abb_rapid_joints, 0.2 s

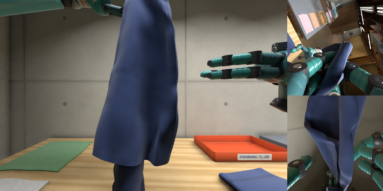R joints 30 77 -18 119 -23 30 14, 439 -152 368, 35 94 0, -93 35 -7, 70, tips 0 -44 146, 12 43 146, -12 43 146. L joints 93 48 -34 69 -40 71 -64, 501 13 584, -9 -98 -17, -35 -13 93, 0, tips 0 11 146, 12 -4 147, -12 -4 147. Torso joints 486. Base. Head 0 0. Camera 198 0 315, 100 0 0, 0 -100 0
T_ROB_R: MoveAbsJ [30.5,77.3,-17.8,118.6,-23.2,29.6,14.1], vmax, fine, tool0;
T_ROB_R: g_MoveTo 70.2;
T_ROB_R: Set_thumb [0.0,-44.1,145.7];
T_ROB_R: Set_index [11.5,43.2,146.4];
T_ROB_R: Set_middle [-11.5,43.2,146.4];
T_ROB_L: MoveAbsJ [93.2,47.8,-33.8,68.7,-40.5,71.5,-63.7], vmax, fine, tool0;
T_ROB_L: g_MoveTo 0.0;
T_ROB_L: Set_thumb [0.0,10.7,146.1];
T_ROB_L: Set_index [11.5,-4.5,147.1];
T_ROB_L: Set_middle [-11.5,-4.1,146.6];
Set_torso [485.6];
Set_base [0.0,0.0,0.0];
Set_head [0.0,0.1];

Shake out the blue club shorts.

T_ROB_R: MoveAbsJ [30.4,77.6,-19.2,119.1,-22.3,28.7,16.1], vmax, fine, tool0;
T_ROB_R: g_MoveTo 70.4;
T_ROB_R: Set_thumb [0.0,-43.6,145.7];
T_ROB_R: Set_index [11.5,42.9,146.8];
T_ROB_R: Set_middle [-11.5,42.9,146.8];
T_ROB_L: MoveAbsJ [93.2,47.7,-33.9,68.6,-40.4,71.5,-63.7], vmax, fine, tool0;
T_ROB_L: Set_thumb [0.0,-21.4,126.2];
T_ROB_L: Set_index [11.5,21.7,132.0];
T_ROB_L: Set_middle [-11.5,20.0,132.3];
Set_base [-0.1,0.1,0.0];
Set_head [0.0,0.2];
